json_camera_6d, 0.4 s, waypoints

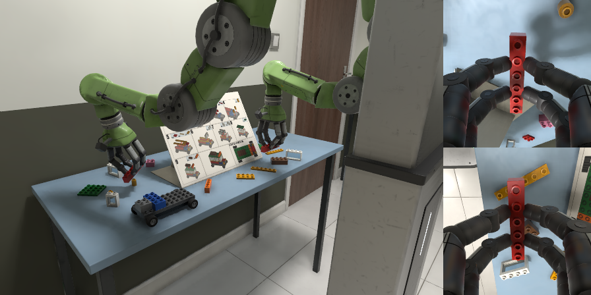R 183 -12 1050, 1 95 31, -70 -22 68, 9, tips 18 -13 145, 18 13 146, -18 13 145, -18 -12 145. L -276 63 872, 20 85 48, -94 3 34, 9, tips 18 12 145, 18 -13 146, -18 -13 145, -18 13 145. Base. Camera 413, 0 -95 -31
{"right": {"position": [0.183, -0.012, 1.050], "rotation": [-0.712, 0.224, -0.666, -0.703, -0.220, 0.677], "gripper": 0.009, "thumb": [0.018, -0.013, 0.145], "index": [0.018, 0.013, 0.146], "middle": [-0.018, 0.013, 0.145], "ring": [-0.018, -0.012, 0.145]}, "left": {"position": [-0.276, 0.063, 0.872], "rotation": [-0.275, 0.519, -0.809, -0.941, 0.029, 0.338], "gripper": 0.009, "thumb": [0.018, 0.012, 0.145], "index": [0.018, -0.013, 0.146], "middle": [-0.018, -0.013, 0.145], "ring": [-0.018, 0.013, 0.145]}, "base": [0.000, 0.000, 0.000]}

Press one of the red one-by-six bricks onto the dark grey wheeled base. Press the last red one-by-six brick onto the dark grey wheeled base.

{"right": {"position": [0.135, -0.012, 1.045], "rotation": [-0.718, 0.219, -0.661, -0.696, -0.228, 0.681], "gripper": 0.000, "thumb": [0.018, 0.008, 0.136], "index": [0.018, -0.016, 0.131], "middle": [-0.018, -0.014, 0.131], "ring": [-0.018, 0.014, 0.131]}, "left": {"position": [-0.217, 0.066, 0.839], "rotation": [-0.501, 0.396, -0.769, -0.858, -0.108, 0.503], "gripper": 0.000, "thumb": [0.018, -0.008, 0.135], "index": [0.018, 0.016, 0.131], "middle": [-0.018, 0.014, 0.131], "ring": [-0.018, -0.014, 0.131]}, "base": [0.000, 0.000, 0.000]}
